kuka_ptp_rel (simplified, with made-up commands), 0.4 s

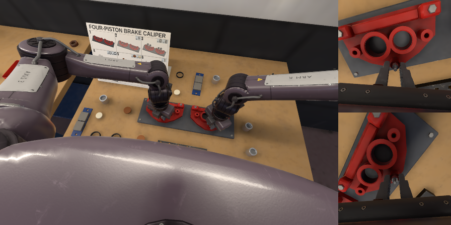R joints 92 33 -127 110 -56 -10 -145, 384 -143 61, 0 0 -100, -78 -62 0, 17. L joints 73 32 -102 105 -73 -19 143, 383 99 61, 0 0 -100, -32 -95 0, 21. Torso joints 868. Base. Camera 117 11 697, 42 8 -90, 19 -98 0

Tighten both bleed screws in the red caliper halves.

R: PTP_REL {A1 -0.02, A2 -0.04, A3 0.02, A4 -0.07, A5 -0.01, A6 0.04, A7 -0.01}
R: GRIP(0.0)
L: PTP_REL {A1 -0.02, A2 -0.06, A3 0.03, A4 -0.11, A5 0.00, A6 0.03, A7 -0.05}
L: GRIP(0.0)
